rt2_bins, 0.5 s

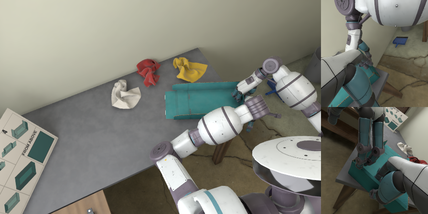R 687 -269 777, -1 -1 -100, 5 100 -1, 7, tips 23 47 153, 30 76 155, 6 73 154. L 544 -217 840, -10 5 -99, -88 46 11, 119, tips 22 20 148, 30 -137 150, 6 -137 151. Base. Camera 47 354 2007, 51 -12 -85, -29 -96 -4

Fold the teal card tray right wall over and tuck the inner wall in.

0 128 128 128 128 128 128 255 128 128 128 128 128 128 128 128 128 127 128 126 128 128 128 0 128 128 128 128 128 128 128 128 128 128 128 128
